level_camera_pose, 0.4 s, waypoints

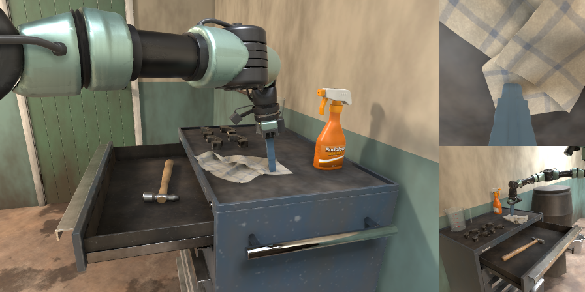R 149 283 712, 17 98 2, 2 -3 100, 0. Camera 405, 0 30 95, 100 -2 0
R537571428517598502502497600000

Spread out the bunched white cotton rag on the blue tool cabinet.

R540571418517598498525498597000
